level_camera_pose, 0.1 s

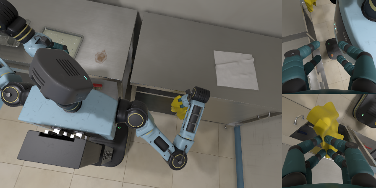R 335 878 280, 1 99 13, -96 5 -27, 0, tips 18 -18 129, 19 -3 128, -19 2 132, -19 -14 131. L -251 563 319, 53 82 -24, -41 0 -91, 36, tips 19 26 131, 19 -26 131, -19 -26 131, -19 26 131. Camera 1822, 9 93 35, 100 -9 0
R584720320501599513404505473000t500500500i500500500m500500500r500500500 L437641330553582476459500409036t500500500i500500500m500500500r500500500

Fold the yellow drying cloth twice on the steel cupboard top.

R584719320t500515494i500479485m500470479r500531483 L437640330553582476459500409036
